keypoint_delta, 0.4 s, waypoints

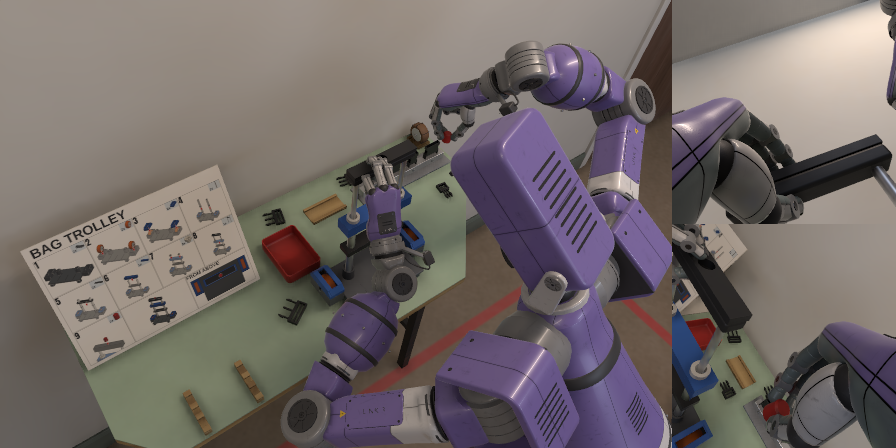R 260 852 907, 0 100 0, -91 0 42, 9, tips 15 34 124, 24 59 125, 6 57 125, -10 43 55. L 104 847 796, -26 -1 97, 2 100 1, 20, tips 15 -29 124, 24 -64 125, 6 -65 124, -11 -43 56. Base. Camera 1223, 3 79 61, 100 -3 0

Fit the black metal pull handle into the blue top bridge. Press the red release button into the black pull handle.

R500500500492500504508500496t501518494i498490496m500493496r500499501 L501555499499485501499515501t504470488i497517494m499512495r500500500 B500500500
